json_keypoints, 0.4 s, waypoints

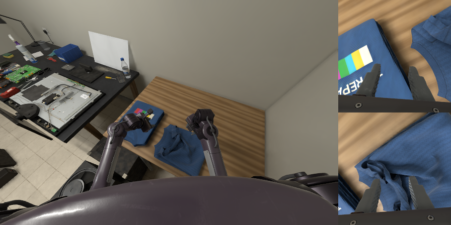R 434 -165 177, 18 11 -98, -85 -48 -21, 44. L 518 79 159, 44 -34 -83, -84 -47 -26, 44. Base. Head -5 54. Camera 128 -6 802, 58 -5 -81, -9 -100 0
{"right": {"points": [412.3, -178.2, 294.3, 461.5, -150.0, 183.8, 406.8, -180.6, 170.2]}, "left": {"points": [465.2, 119.6, 258.4, 491.5, 64.1, 150.5, 545.4, 94.4, 167.0]}, "base": [0.0, 0.0, 0.000], "head": [-0.088, 0.943]}

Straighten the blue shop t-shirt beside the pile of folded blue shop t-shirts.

{"right": {"points": [467.4, -149.5, 254.7, 485.1, -115.0, 136.7, 444.9, -165.0, 133.5]}, "left": {"points": [336.8, 59.9, 233.1, 365.0, 6.3, 124.6, 404.5, 56.4, 129.0]}}
